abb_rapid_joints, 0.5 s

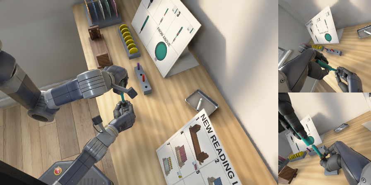R joints -32 17 -28 58 31 2 55, 403 271 848, -7 94 -34, 100 7 0, 2, tips 17 35 124, 16 59 126, 6 45 62, -10 43 56, -22 42 51. L joints -2 14 -12 114 -42 -115 56, 406 265 970, -3 8 -100, -40 -91 -6, 11, tips 15 -34 124, 24 -60 126, 6 -58 125, -10 -43 56, -22 -42 51. Torso joints 650. Base. Camera 484 -205 1666, -1 54 -84, 100 -7 -6
T_ROB_R: MoveAbsJ [-32.0,16.6,-27.6,57.5,31.2,1.9,54.6], vmax, fine, tool0;
T_ROB_R: g_MoveTo 1.6;
T_ROB_R: Set_thumb [16.8,35.2,124.0];
T_ROB_R: Set_index [16.4,58.5,125.5];
T_ROB_R: Set_middle [6.4,45.0,62.0];
T_ROB_R: Set_ring [-9.7,43.0,56.1];
T_ROB_R: Set_little [-21.6,41.6,51.2];
T_ROB_L: MoveAbsJ [-1.9,13.8,-11.9,113.6,-42.1,-115.0,56.0], vmax, fine, tool0;
T_ROB_L: g_MoveTo 10.6;
T_ROB_L: Set_thumb [15.2,-33.7,123.6];
T_ROB_L: Set_index [23.7,-60.2,125.7];
T_ROB_L: Set_middle [6.0,-58.3,124.9];
T_ROB_L: Set_ring [-9.9,-43.4,55.6];
T_ROB_L: Set_little [-21.8,-42.1,50.8];
Set_torso [650.5];
Set_base [0.0,0.0,0.0];

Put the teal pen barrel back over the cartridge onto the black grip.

T_ROB_R: MoveAbsJ [-31.1,16.3,-28.3,57.9,31.1,1.7,54.8], vmax, fine, tool0;
T_ROB_R: g_MoveTo 0.0;
T_ROB_R: Set_thumb [19.8,61.8,112.1];
T_ROB_R: Set_index [20.7,32.0,113.0];
T_ROB_R: Set_middle [6.3,45.1,62.0];
T_ROB_R: Set_ring [-10.2,42.8,55.4];
T_ROB_R: Set_little [-21.7,42.1,50.7];
T_ROB_L: MoveAbsJ [-2.1,13.4,-12.1,113.1,-41.9,-114.5,56.9], vmax, fine, tool0;
T_ROB_L: g_MoveTo 0.0;
T_ROB_L: Set_thumb [15.9,-43.5,121.1];
T_ROB_L: Set_index [22.6,-55.2,124.0];
T_ROB_L: Set_middle [6.0,-54.3,123.5];
T_ROB_L: Set_ring [-10.1,-42.9,55.8];
T_ROB_L: Set_little [-21.4,-42.1,50.8];
Set_base [-0.1,0.0,0.0];
